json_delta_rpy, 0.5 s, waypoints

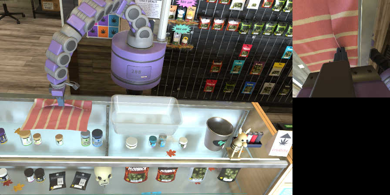R 421 -413 36, -9 0 -100, -100 0 9, 2. Base. Camera 1440 -156 884, -78 13 -61, 8 99 11

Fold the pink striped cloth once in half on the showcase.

{"arm": {"position": {"x": 135.4, "y": -1.5, "z": 5.0}, "rotation": {"roll": 0.1, "pitch": -5.6, "yaw": -0.3}, "grip": 0.00}, "base": {"forward": 0.0, "left": 0.4, "turn_left": 0.0}}
